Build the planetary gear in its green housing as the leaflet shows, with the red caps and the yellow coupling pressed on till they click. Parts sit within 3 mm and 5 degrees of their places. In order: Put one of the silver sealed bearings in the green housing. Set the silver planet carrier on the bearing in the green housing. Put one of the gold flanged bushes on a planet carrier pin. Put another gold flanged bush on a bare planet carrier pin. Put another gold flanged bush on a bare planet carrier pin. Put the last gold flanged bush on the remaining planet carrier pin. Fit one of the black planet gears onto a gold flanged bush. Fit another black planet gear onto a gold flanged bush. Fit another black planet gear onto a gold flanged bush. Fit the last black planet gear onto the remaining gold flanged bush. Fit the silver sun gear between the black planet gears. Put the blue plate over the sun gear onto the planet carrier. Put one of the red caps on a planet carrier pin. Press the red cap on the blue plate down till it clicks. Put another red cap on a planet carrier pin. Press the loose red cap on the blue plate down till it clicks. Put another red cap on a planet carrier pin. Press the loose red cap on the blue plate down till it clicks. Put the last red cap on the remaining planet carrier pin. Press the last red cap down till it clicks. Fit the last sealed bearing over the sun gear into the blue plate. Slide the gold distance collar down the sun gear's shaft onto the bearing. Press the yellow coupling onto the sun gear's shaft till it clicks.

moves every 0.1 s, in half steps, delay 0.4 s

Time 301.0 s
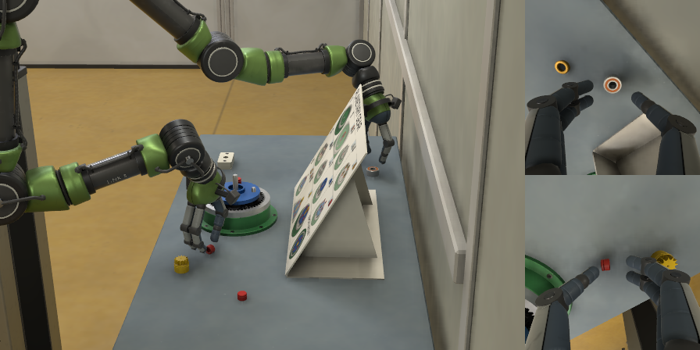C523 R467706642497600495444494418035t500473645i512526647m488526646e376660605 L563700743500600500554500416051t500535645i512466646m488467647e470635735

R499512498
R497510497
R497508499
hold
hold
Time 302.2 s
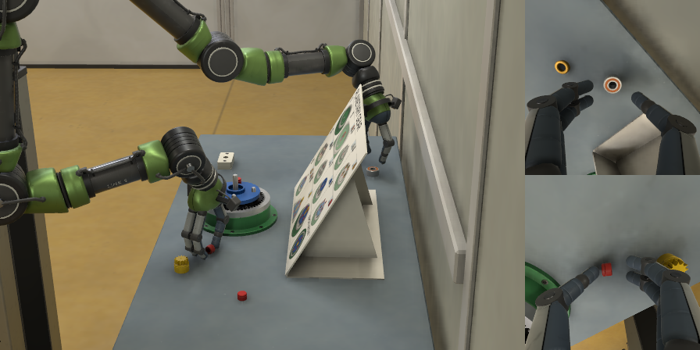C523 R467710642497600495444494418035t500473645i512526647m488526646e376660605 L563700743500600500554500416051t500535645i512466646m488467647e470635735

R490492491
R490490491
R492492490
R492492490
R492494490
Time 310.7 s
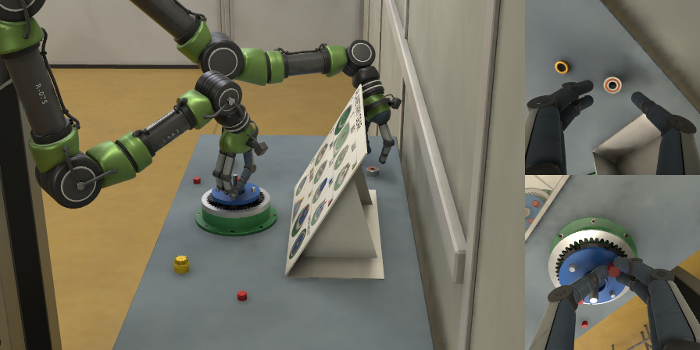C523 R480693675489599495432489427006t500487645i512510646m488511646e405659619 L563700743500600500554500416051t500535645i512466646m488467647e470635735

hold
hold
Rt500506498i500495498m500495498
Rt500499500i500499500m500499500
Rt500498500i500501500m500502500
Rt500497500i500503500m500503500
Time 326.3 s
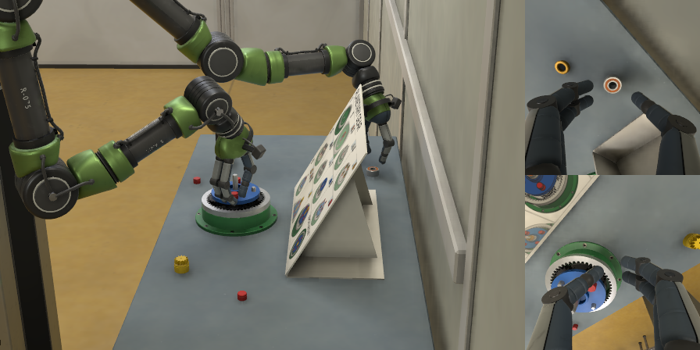C523 R482688656500600500437500422024t500479646i512520647m488520647e395661611 L563700743500600500554500416051t500535645i512466646m488467647e470635735

R505504396499488498500t500498500i500502500
R506506406497490499500m500501500
R506506413497490499500m500501500
R506510417498490501500m500501500
R505512420498490501500t500499500i500501500m500502500
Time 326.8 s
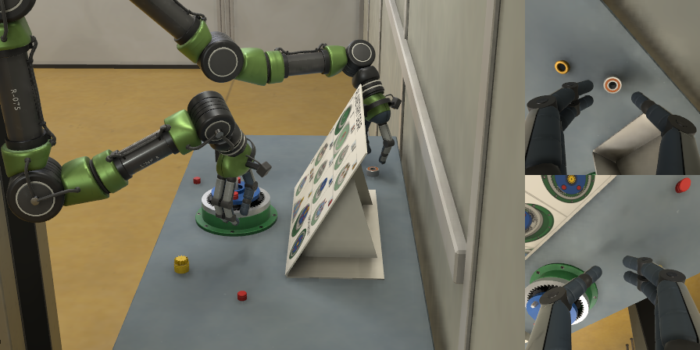C523 R483689635500600501445500417029t500476646i512522647m488523647e392661609 L563700743500600500555500416051t500535645i512466646m488467647e470635735

R503520420496492501500m500501500
R502526423496494501500t500498500i500502500m500501500
R502532425496494501500m500501500
R503534431496496501500
R501534438494496502500
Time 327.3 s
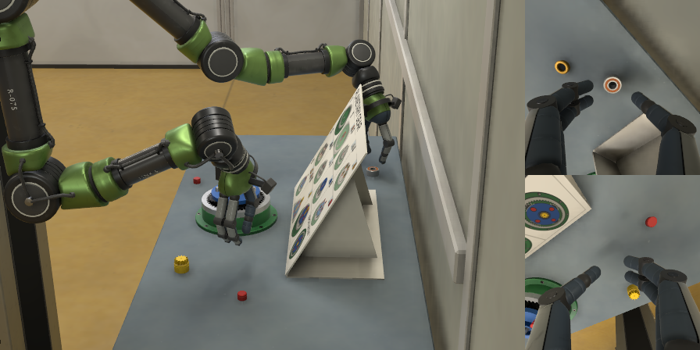C523 R484691620500600500450500414031t500475646i512524647m488524647e393661609 L563700743500600500555500416051t500535645i512466646m488467647e470635735

R501534444m500501500
R500530453496498501500
R502524463496498501500
R500518472
R501512478
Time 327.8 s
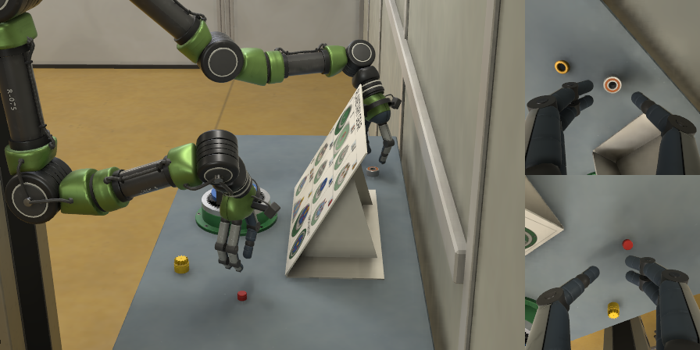C523 R485698605498600497453496412034t500473646i512525647m488525647e395661608 L563700743500600500554500416051t500535645i512466646m488467647e470635735

R499508485
hold
hold
hold
R500508500
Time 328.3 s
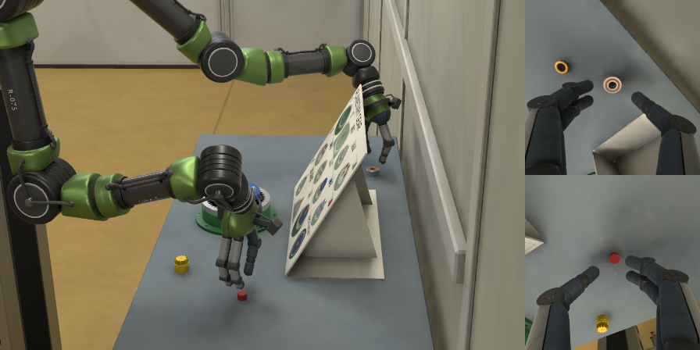C523 R486702599498600495454495411035t500473646i512525647m488526647e396661607 L563700743500600500554500416051t500535645i512466646m488467647e470635735

R502514499t500502499i500499499m500499499
R502520499m500498500
R500522500t500503500i500497500m500496500
R498522501t500503500i500498500m500498500
R498522501t500502500i500498500m500498500
R497520499t500504499i500497499m500496499
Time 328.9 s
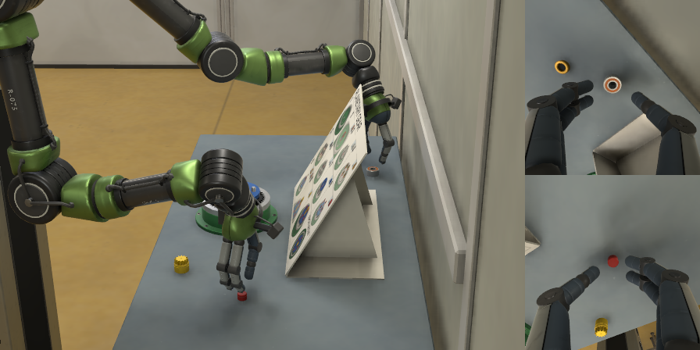C523 R486704599498600495454495411033t500474646i512525647m488525646e396661607 L563700743500600500554500416051t500535645i512466646m488467647e470635735

R497518499t500501500i500499500m500499500
R497514499t500499500
R497512499500500500500
Rt500499500
hold
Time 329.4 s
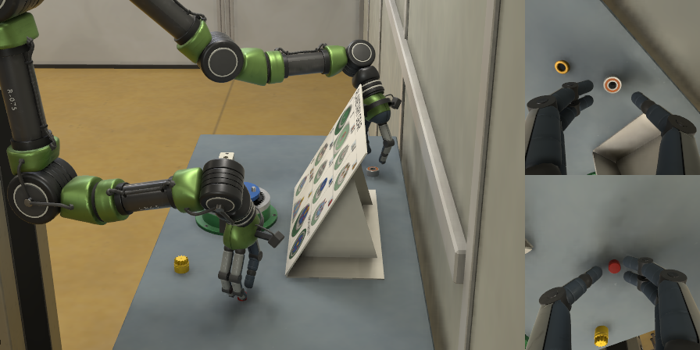C523 R486708599498600495454495411026t500478645i512522646m488521646e396661607 L563700743500600500554500416051t500535645i512466646m488467647e470635735

hold
Rt500504500i500496500m500496500
hold
Rt500504500i500495500m500495500
Rt500504500i500495500m500495500
Rt500504500i500495500m500495500
Rt500505500i500495500m500495500
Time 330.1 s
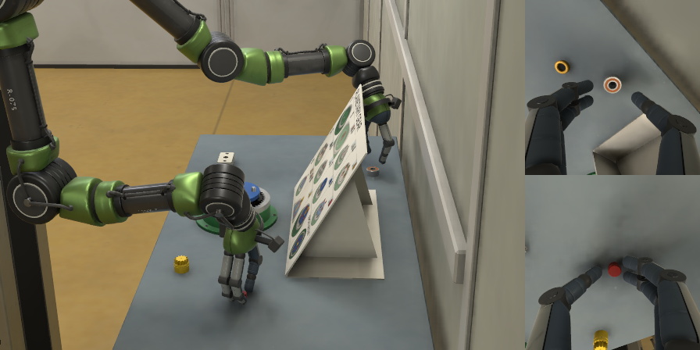C523 R486710599498600495454495411026t500477645i512521646m488521646e396661607 L563700743500600500555500416051t500535645i512466646m488467647e470635735

Rt500505500i500495500m500495500
Rt500505500i500495500m500495500
Rt500499500i500495500m500495500
Rt500504498i500497498m500497498
Rt500509496i500494497m500494497
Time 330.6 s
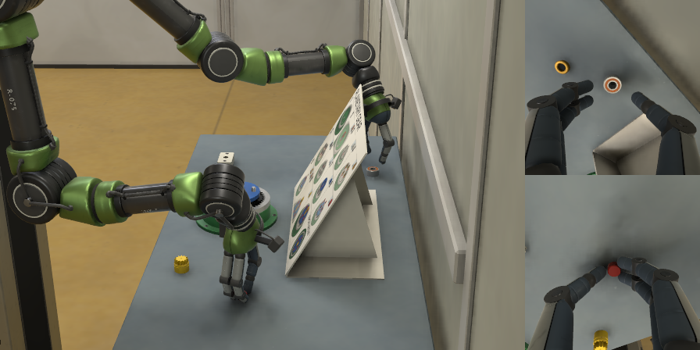C523 R486710599498600495454495411013t500483645i512514646m488514646e395661607 L563700743500600500555500416051t500535645i512466646m488467647e470635735

R498500501t500514494i500492496m500492496
hold
hold
Ri500491497
R497498499t500511496
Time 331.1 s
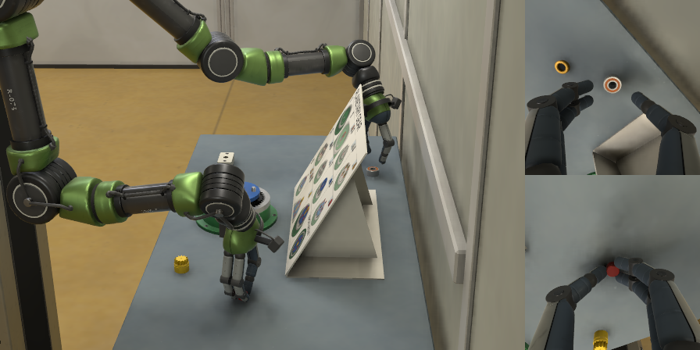C523 R486710599497600495454495411009t500485645i512511646m488511646e396661607 L563700743500600500554500416051t500535645i512466646m488467647e470635735

R497490499i500491496m500491496
R499480498
R499466496
R499452496
R499440496
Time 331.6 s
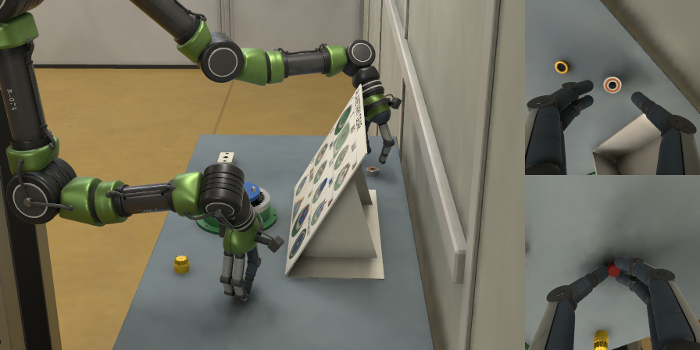C523 R486710599497600495454494411007t500487644i512511646m488511646e395661608 L563700743500600500554500416051t500535645i512466646m488467647e470635735

R499432498
R498426501
R498424507500498500500
R499428522500496500500
R500438536499492503500
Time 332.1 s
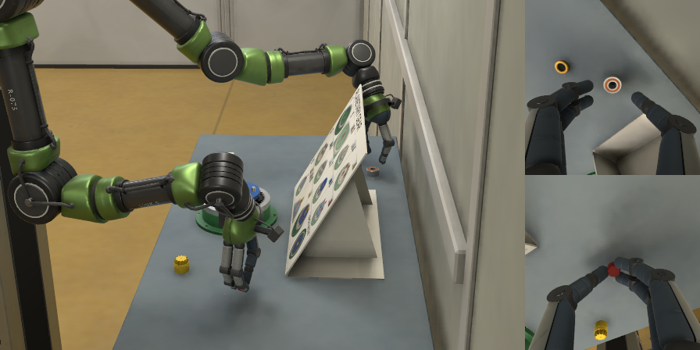C523 R486702598498600495454495411007t500487645i512511646m488510646e397661607 L563700743500600500554500416051t500535645i512466646m488467647e470635735

R500456553499490503500
R499472566499486503500
R498486577498484501500
R498494588498482501500
R500498600498480501500
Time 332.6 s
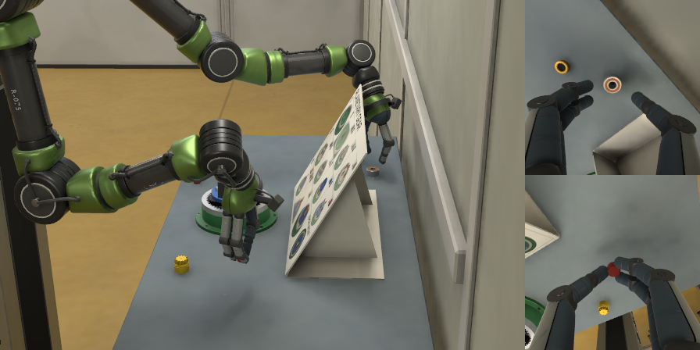C523 R486689602497600495456494410007t500487645i512511646m488510646e400660607 L563700743500600500555500416051t500535645i512466646m488467647e470635735

R502500610498480501500
R502500616498478501500
R501500619499478503500
R503498618501476502500
R505498619501476502500
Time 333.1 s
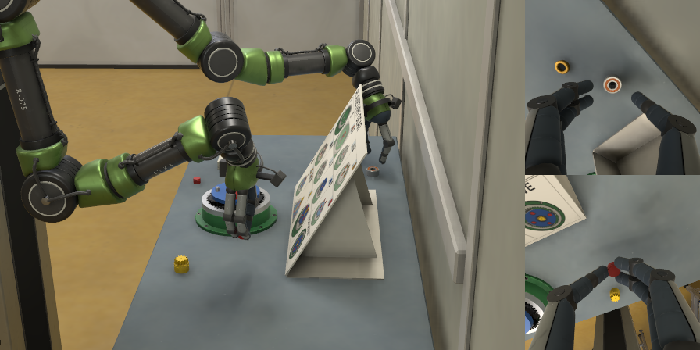C523 R487686616497600493466492406007t500487645i512511646m488510646e401660608 L563700743500600500554500416051t500535645i512466646m488467647e470635735

R505500619500476500500
R507500619498478501500
R505500613498478501500
R505498607498480501500
R502496599500482500500
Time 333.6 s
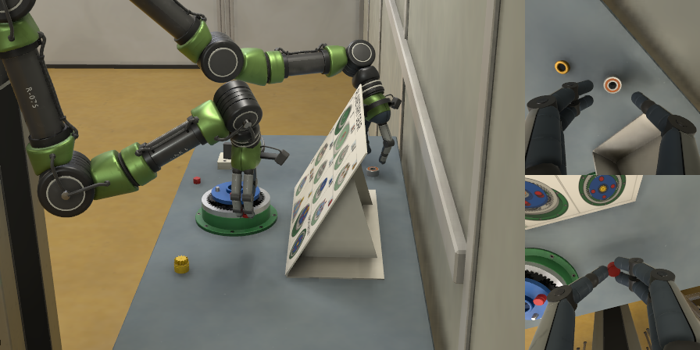C523 R488686642497599490482490402007t500487645i512511646m488510646e408659614 L563700743500600500554500416051t500535645i512466646m488467647e470635735

R501496591500484500500
R501496578500486500500
R499498566500486500500
R499500556501488502500
R498500548500490500500
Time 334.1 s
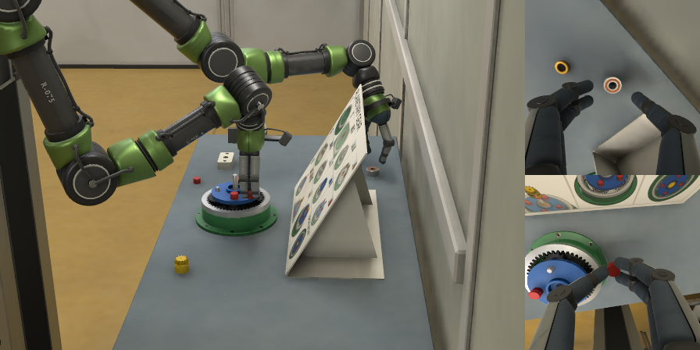C523 R490686664498599488496488401007t500487645i512511646m488510646e415657621 L563700743500600500555500416051t500535645i512466646m488467647e470635735

R498500541500492500500
R499500539500494500500
R500500536500494500500
R500502534500494500500
R500508530500494500500
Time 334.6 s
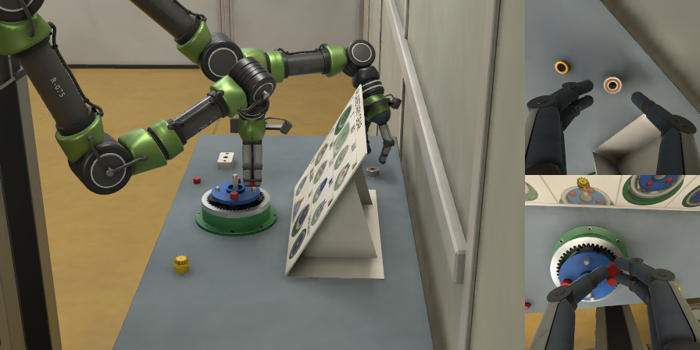C523 R490686676498599487504487401007t500487645i512511646m488510646e419655626 L563700743500600500554500416051t500535645i512466646m488467647e470635735

R499514526500494500500
R497518516
R496516508
hold
hold
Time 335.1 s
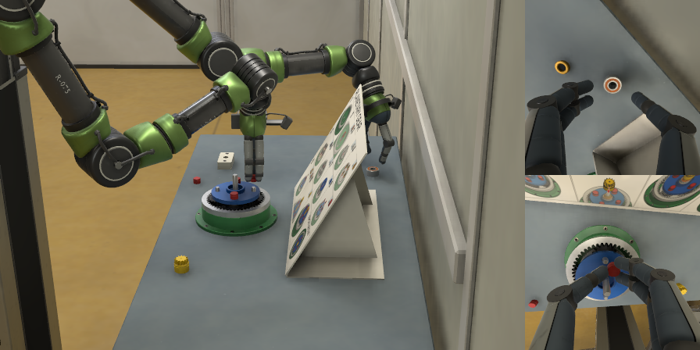C523 R490687684499599487509487401007t500487645i512511646m488510646e422653629 L563700743500600500554500416051t500535645i512466646m488467647e470635735

hold
hold
R499502496502500499500
R499504496
R500504494
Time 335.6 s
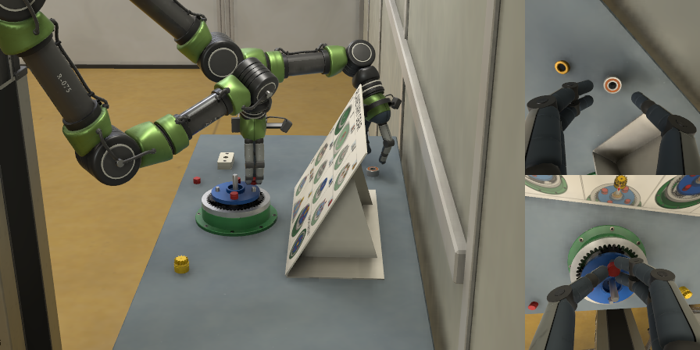C523 R490690686499599487510487401006t500487645i512511646m488510646e422653630 L563700743500600500554500416051t500535645i512466646m488467647e470635735

R498504494
R499506496
R499506496
R497506499
R497506499
R497506499
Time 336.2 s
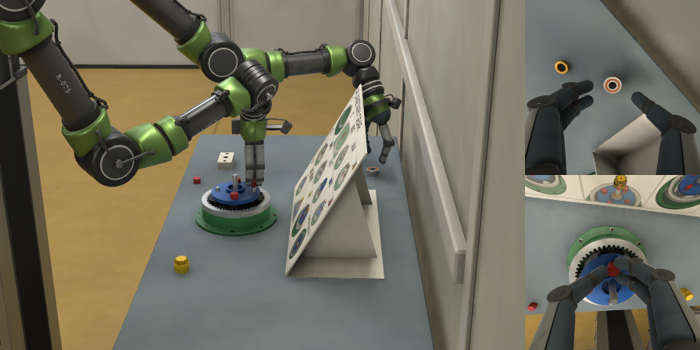C523 R490691685499599487510488401006t500487645i512511646m488510646e421653630 L563700743500600500554500416051t500535645i512466646m488467647e470635735

R497508499
R497508497
R497508497
hold
hold
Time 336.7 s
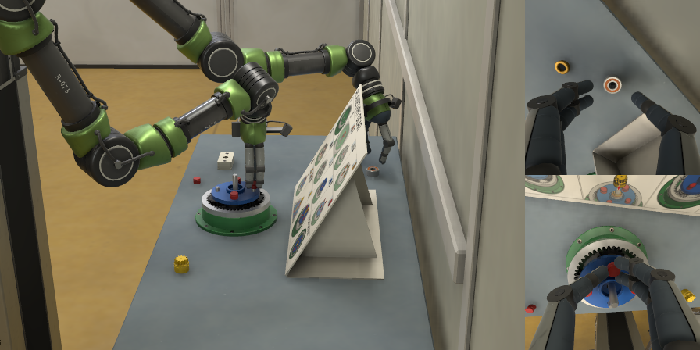C523 R490692685499599487510488401006t500487645i512511646m488510646e421653629 L563700743500600500554500416051t500535645i512466646m488467647e470635735

hold
Rt500508497i500493497m500494498
Rt500503499i500498499m500498499
Rt500499500i500501500m500501500
Rt500498500i500502500m500502500
Rt500497500i500503500m500503500
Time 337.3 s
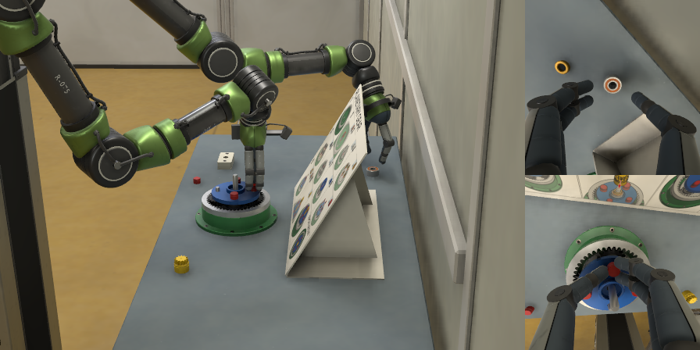C523 R490694685499599487510488401006t500487645i512511646m488510646e421653629 L563700743500600500555500416051t500535645i512466646m488467647e470635735

Rt500496500i500504500m500504500
hold
hold
Rt500498500
Rt500498500
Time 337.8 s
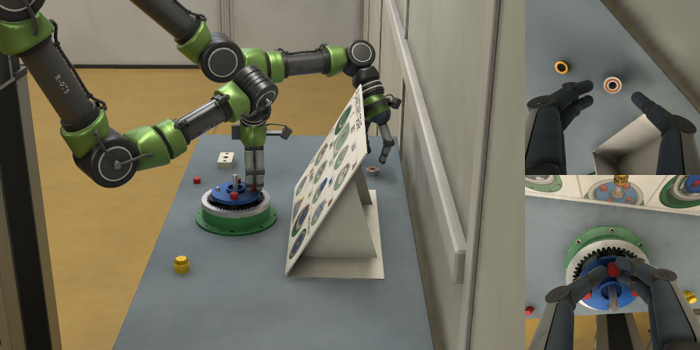C523 R490694685499599487510488401012t500484645i512514646m488513646e421653629 L563700743500600500554500416051t500535645i512466646m488467647e470635735

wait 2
R497492499
R497484499
R497478499502500499500t500500501i500501500m500501500
R497476499t500501501
R497480497506500498500t500501500i500498500m500499500
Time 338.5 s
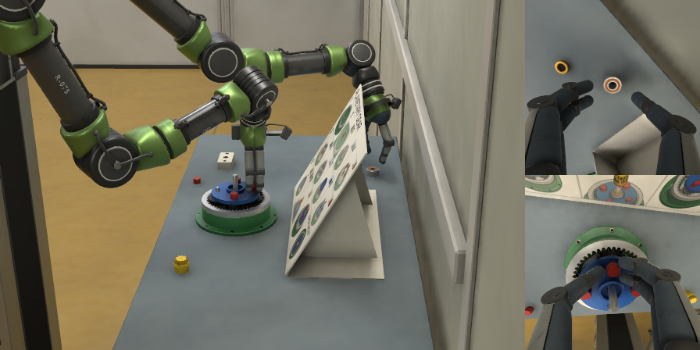C523 R490694685499599487510488401018t500481645i512516646m488516646e421653629 L563700743500600500554500416051t500535645i512466646m488467647e470635735

R498486494508500499500t500502500i500499500m500499500
R497492492511500500500t500503499i500498500m500498500
R498494494511500500500t500509497i500494498m500494498
R498496494513500500500t500501500i500499500m500499500
R498496494512500498500t500505499i500495499m500496499
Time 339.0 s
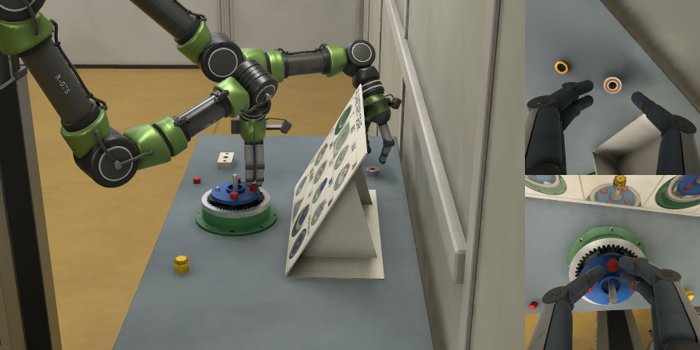C523 R490690685500599490510490401017t500481645i512516646m488516646e421654629 L563700743500600500554500416051t500535645i512466646m488467647e470635735

R497498492510502498500t500498502i500501501m500502501
R497496492508502499500t500502500i500498500m500498500
Rt500497501i500502501m500502501
Rt500499501
hold
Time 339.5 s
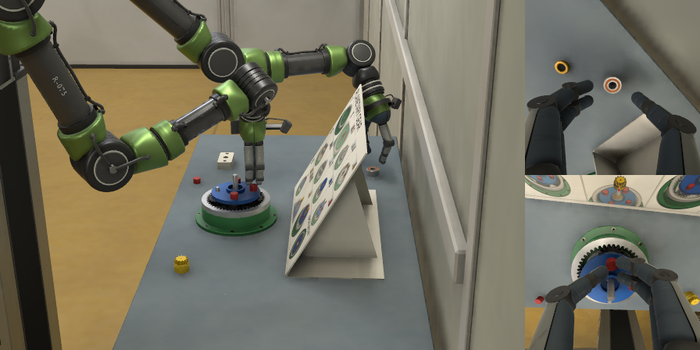C523 R490689684500600497510497401008t500487644i512512646m488512645e419655626 L563700743500600500554500416051t500535645i512466646m488467647e470635735

Rt500503500i500497500m500497500
Rt500505500i500496500m500496500
Rt500505500i500495500m500496500
Rt500504500i500495500m500496500
Rt500505500i500495500m500496500
Rt500505500i500495500m500496500
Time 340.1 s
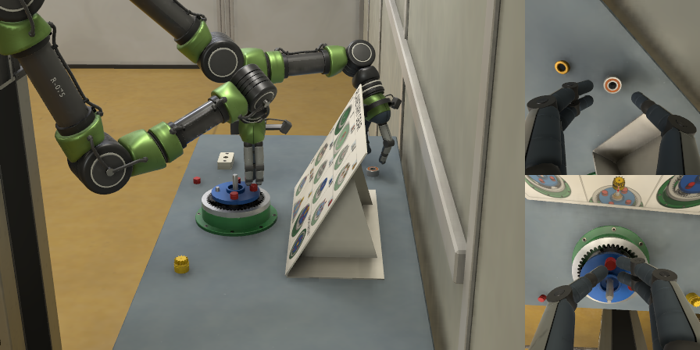C523 R490689684500600500509500400009t500486645i512512646m488512646e418655625 L563700743500600500555500416051t500535645i512466646m488467647e470635735

Rm500496500
Rt500507497i500494498m500494498
Rt500517491i500486494m500486494
Rt500524484i500480489m500481489
Rt500526482i500478487m500479488
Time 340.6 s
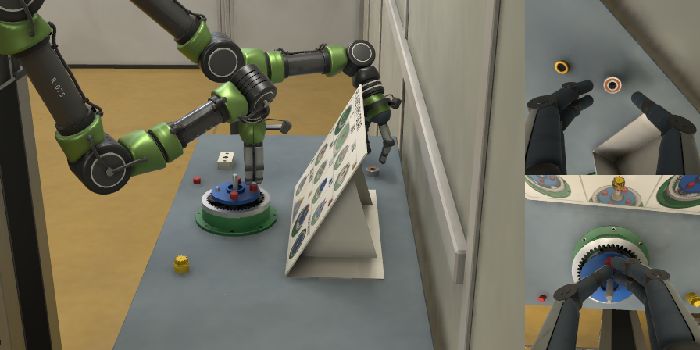C523 R490689684500600500509500400000t500494645i512505647m488507646e418655625 L563700743500600500554500416051t500535645i512466646m488467647e470635735

Rt500523485i500480489m500481490
Rt500522485i500481488m500481489
R497502499
R498506501
R498510501
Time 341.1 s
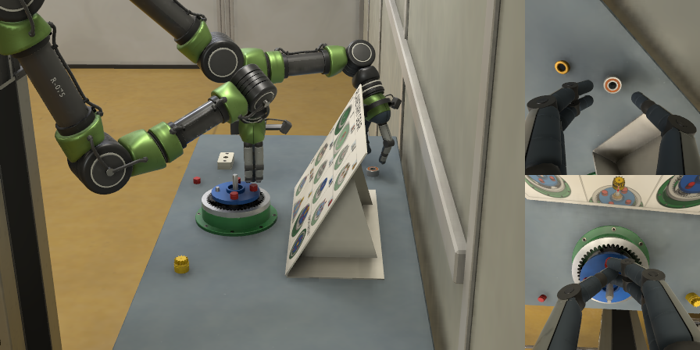C523 R490689684500600500509500400000t500501642i512500645m488501644e419655625 L563700743500600500554500416051t500535645i512466646m488467647e470635735

R498512501
R498512501i500482489
R497510499
R497510499
R497512499
R497516499
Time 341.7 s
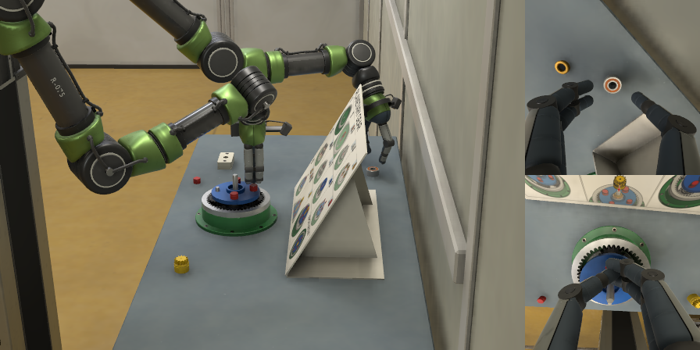C523 R490691684500600500509500400000t500501641i512500644m488501644e418655625 L563700743500600500554500416051t500535645i512466646m488467647e470635735

R497518499m500483490
R497518499
R495520498
R493522498t500520486m500483491
R495520498t500513491i500489494m500490495
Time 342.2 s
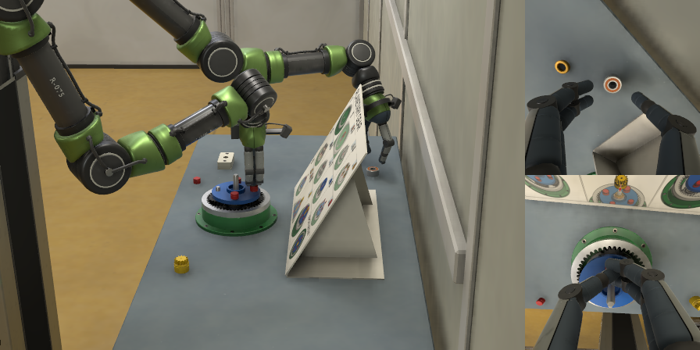C523 R491692684501600500509500400000t500502641i512499644m488500643e418655625 L563700743500600500554500416051t500535645i512466646m488467647e470635735

R494518496i500490495
R492522495
R492522495
hold
hold
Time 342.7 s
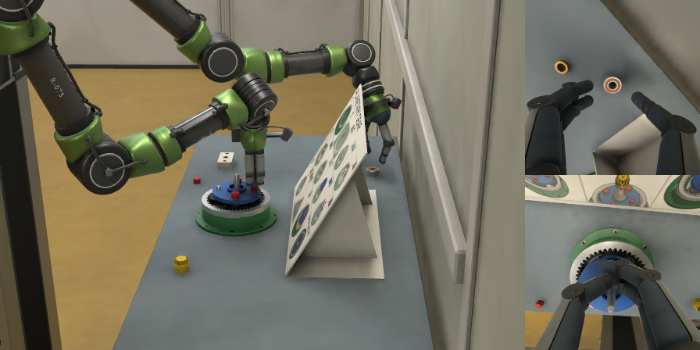C523 R491694685501600500509500400000t500509637i512493640m488493640e418655625 L563700743500600500554500416051t500535645i512466646m488467647e470635735

R492516496
R490512497
R490506497
R490500497
R492496496t500511493i500492496m500492496
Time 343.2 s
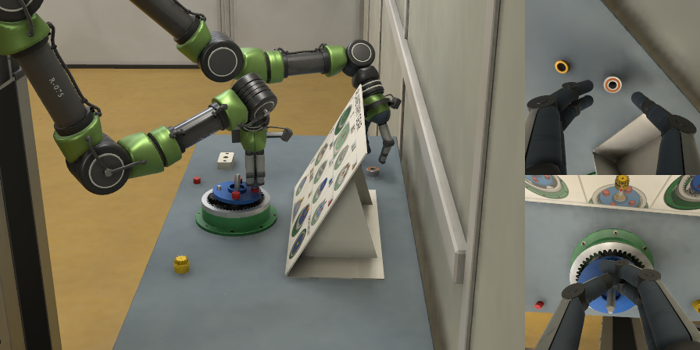C523 R491694684501600500509500400000t500509637i512492640m488493639e418655625 L563700743500600500555500416051t500535645i512466646m488467647e470635735

R493490498t500509494i500493497m500494497
R496486499t500507496i500494498m500495498
R497482499t500506497i500496499m500496499
R499480498t500503499i500498499m500498500
R499482498t500499501i500501500m500501501
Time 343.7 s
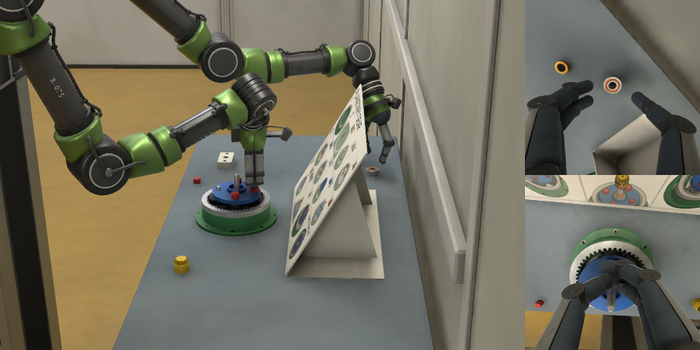C523 R490693684500600500509500400000t500508638i512493640m488493640e418655625 L563700743500600500554500416051t500535645i512466646m488467647e470635735

Rt500494503i500506502m500506502
R497492499t500482505i500516504m500516504
Rt500477506i500523505m500519504
Rt500476506m500520504
Rt500475507i500522506m500522506
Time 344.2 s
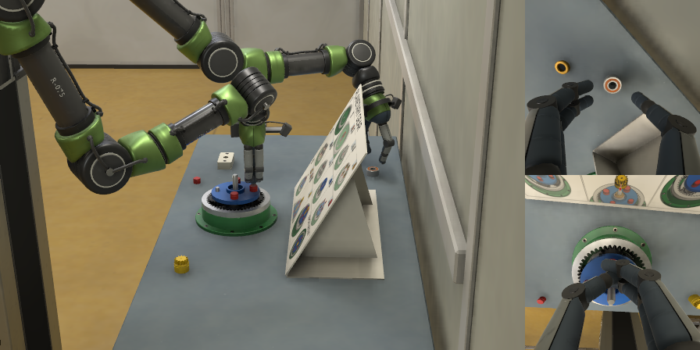C523 R490690684500600500509500400000t500507639i512495642m488495642e418655626 L563700743500600500554500416051t500535645i512466646m488467647e470635735

Ri500522507m500522507
hold
hold
hold
hold
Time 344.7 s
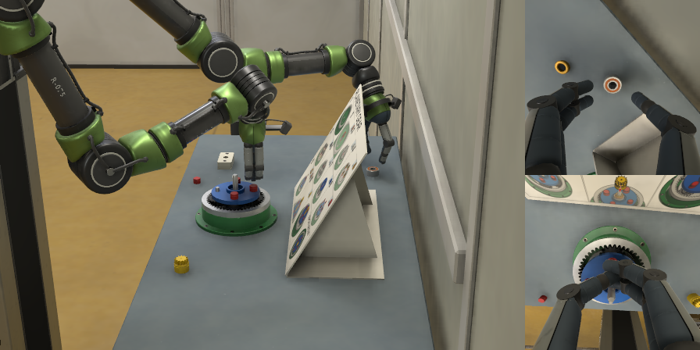C523 R490689684500600500509500400000t500502637i512497639m488497639e419655626 L563700743500600500554500416051t500535645i512466646m488467647e470635735

hold
hold
hold
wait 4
Ri500501500
R496500501
